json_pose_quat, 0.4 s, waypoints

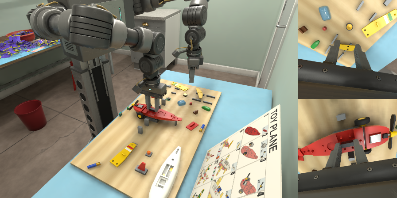R 459 -89 871, -1 0 -100, -98 -19 1, 29. L 502 164 918, 0 0 -100, -53 85 0, 34. Camera 883 -587 1364, -55 62 -56, 77 64 -4
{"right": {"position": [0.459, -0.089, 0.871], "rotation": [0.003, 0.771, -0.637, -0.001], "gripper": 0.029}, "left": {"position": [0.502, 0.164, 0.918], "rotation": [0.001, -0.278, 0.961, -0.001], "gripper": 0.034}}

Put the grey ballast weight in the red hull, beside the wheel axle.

{"right": {"position": [0.459, -0.089, 0.866], "gripper": 0.021}}
